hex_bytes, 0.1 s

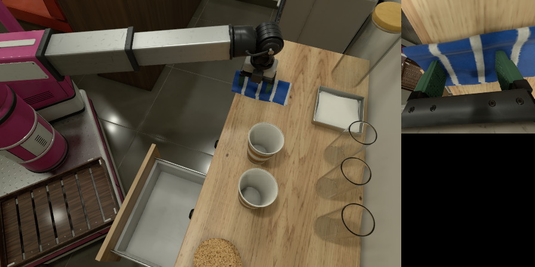R 184 652 530, 0 100 0, 94 0 -33, 80. Camera 1467, 0 89 46, 100 0 0

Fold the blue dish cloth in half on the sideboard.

8057AC7AC7427FE7FF26A
